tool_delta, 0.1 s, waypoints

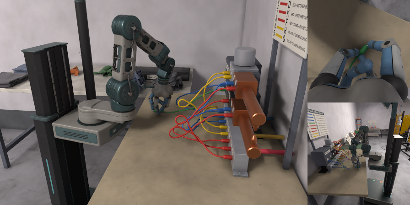R 22 569 1279, -11 99 8, 61 0 79, 3, tips 0 -10 159, 46 0 157, 0 11 157, 23 0 98. Base. Camera 601, -1 38 93, 100 2 0

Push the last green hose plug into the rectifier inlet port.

R500500500500502500497t500512494i500500500m500486492r500500501 B500500500
